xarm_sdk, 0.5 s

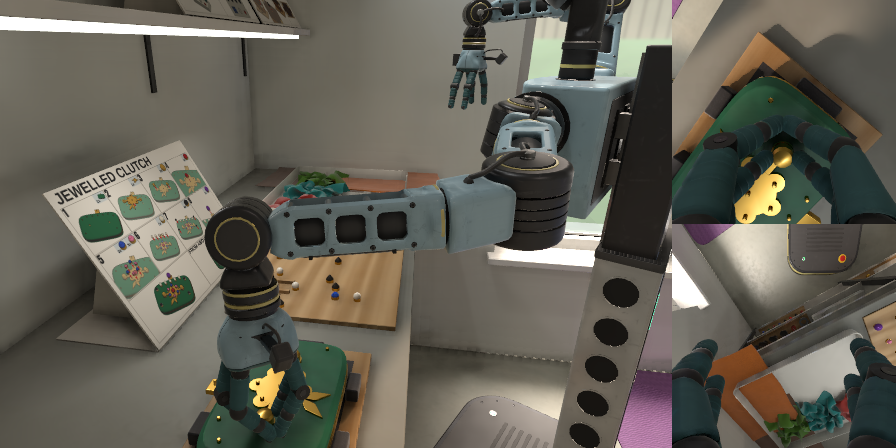R 365 -248 327, 0 0 -100, 0 100 0, 112, tips 19 -66 131, 19 66 131, -19 66 131, -19 -66 131. L 151 725 76, -16 6 -98, 41 91 -1, 0, tips 19 5 130, 19 -6 131, -19 -17 131, -19 15 130. Base. Camera -167 1001 476, 58 -73 -36, -78 -62 0
right.set_servo_cartesian([365.0, -247.7, 327.1, 180.0, -0.1, -180.0])
right.set_gripper_position(850)
right.move_thumb(18.6, -65.8, 131.2)
right.move_index(18.6, 65.7, 131.2)
right.move_middle(-18.6, 65.7, 131.2)
right.move_ring(-18.6, -65.7, 131.2)
left.set_servo_cartesian([150.9, 725.0, 75.7, -179.5, -10.1, 155.7])
left.set_gripper_position(0)
left.move_thumb(18.6, 4.7, 130.4)
left.move_index(18.6, -6.4, 130.8)
left.move_middle(-18.6, -17.0, 130.9)
left.move_ring(-18.6, 15.1, 130.4)
base.move(0.0, 0.0, 0.0)

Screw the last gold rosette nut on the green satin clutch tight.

right.set_servo_cartesian([364.7, -247.4, 327.2, 179.9, -0.1, -180.0])
left.set_servo_cartesian([163.5, 734.4, 75.1, -179.7, -9.9, 99.7])
left.move_thumb(18.6, -3.1, 126.6)
left.move_index(18.6, 5.8, 124.8)
left.move_middle(-18.6, -4.0, 126.2)
left.move_ring(-18.6, 3.9, 126.1)
base.move(-0.1, 0.1, 0.0)
